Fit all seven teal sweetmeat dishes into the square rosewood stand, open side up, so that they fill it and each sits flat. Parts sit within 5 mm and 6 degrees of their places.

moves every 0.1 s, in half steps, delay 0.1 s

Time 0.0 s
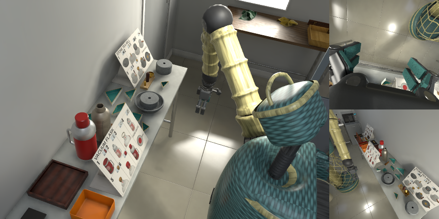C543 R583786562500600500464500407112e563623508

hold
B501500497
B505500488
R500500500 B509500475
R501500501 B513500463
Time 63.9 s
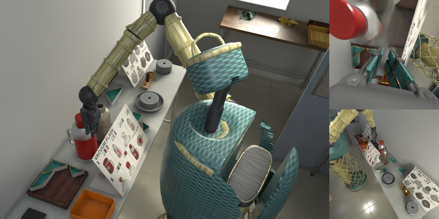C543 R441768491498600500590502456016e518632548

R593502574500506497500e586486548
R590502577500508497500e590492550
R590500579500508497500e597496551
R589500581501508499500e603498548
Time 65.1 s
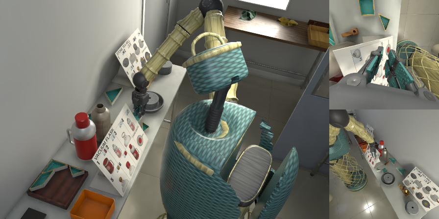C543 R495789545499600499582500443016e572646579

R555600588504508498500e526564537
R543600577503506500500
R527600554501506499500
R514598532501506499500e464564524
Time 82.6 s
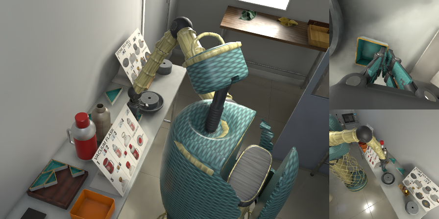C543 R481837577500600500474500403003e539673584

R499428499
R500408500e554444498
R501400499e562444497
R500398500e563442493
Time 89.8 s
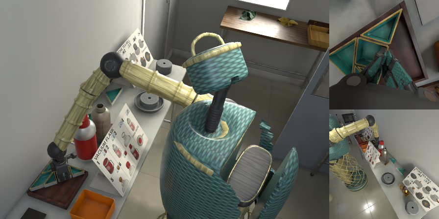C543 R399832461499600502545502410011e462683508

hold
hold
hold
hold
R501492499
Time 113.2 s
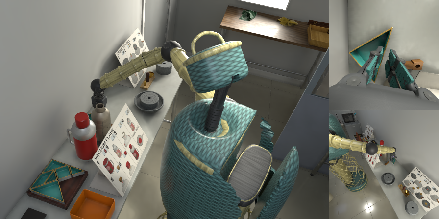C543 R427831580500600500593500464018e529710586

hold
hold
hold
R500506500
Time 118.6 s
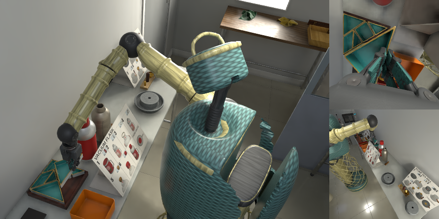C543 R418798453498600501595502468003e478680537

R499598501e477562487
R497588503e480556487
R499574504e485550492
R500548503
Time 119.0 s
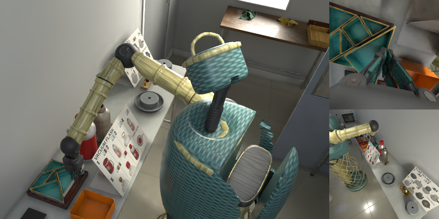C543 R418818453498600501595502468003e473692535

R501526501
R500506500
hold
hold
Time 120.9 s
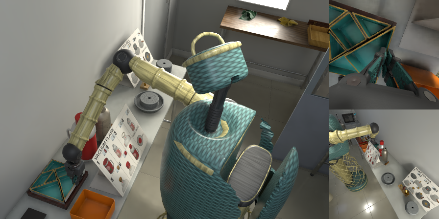C543 R418826453497600502595503468003e472696533

R493508502
R493508502
R493506502
R497506500
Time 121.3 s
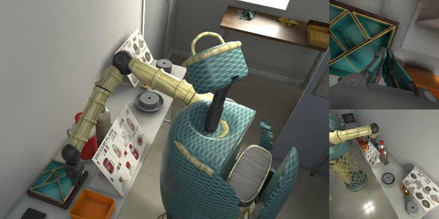C543 R416828454497600502595503468003e471697533

R499508499
R501510499e500514503
R501510499e500514503
R503510500
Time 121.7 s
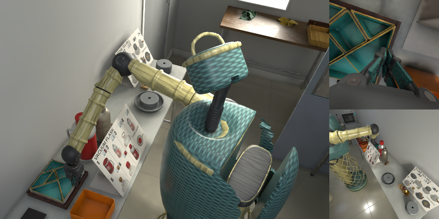C543 R416830454497600502595503468003e471699533

R503510500
R501510499
R500508500
R500506500
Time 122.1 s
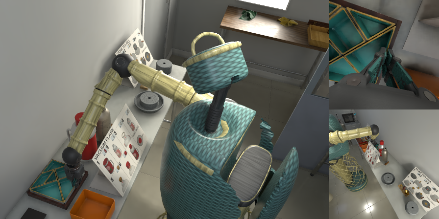C543 R416832454497600501595503469003e471701532

R501502501500500500500
R500498500
hold
hold
hold
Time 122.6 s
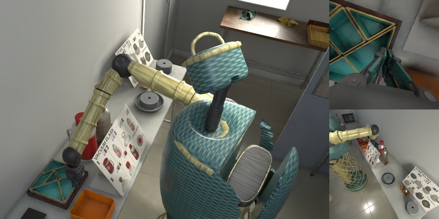C543 R416832454497600501595503469003e471701532

hold
hold
R500500500500500500514
R500500500500500500508
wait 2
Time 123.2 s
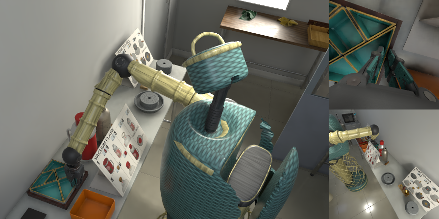C543 R416832454497600501595503469014e471701532

hold
hold
R500494500
R500484500
R497460503
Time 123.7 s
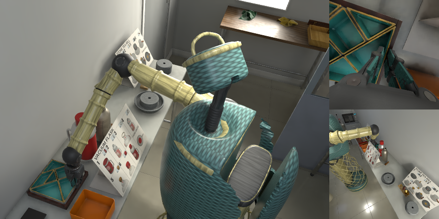C543 R416831454497600501595503469014e471699532

R490436508500500500540e513462515
R478414515500500497540e518454519
R468406523498500496540e521454522
R460404526500500497540e521454519
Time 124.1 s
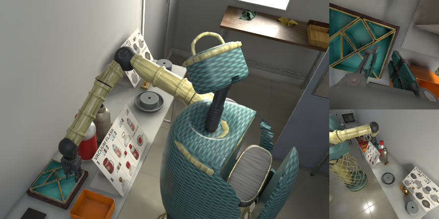C543 R412814457498600501595502468056e474690536

R459408527500500497540e519456515
R464420524500500497540e518464513
R475438518500500497519e513474509
R486464509e507484504
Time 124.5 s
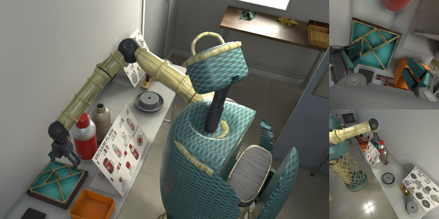C543 R405797462500600500595500469112e478682539

R492484503
R497496500500500500500
hold
hold
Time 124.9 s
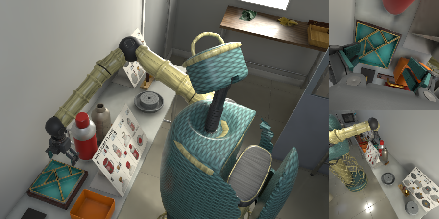C543 R404795463500600500595500469112e478681539

hold
hold
hold
hold
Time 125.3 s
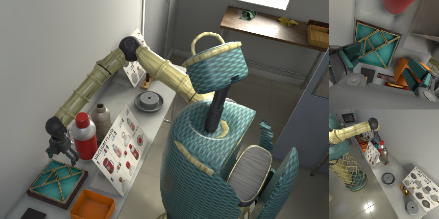C543 R404795463500600500595500469112e478681539

hold
hold
hold
hold
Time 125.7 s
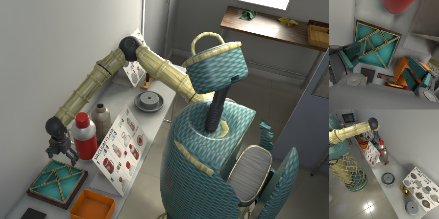C543 R404795463500600500595500469112e478681539

done
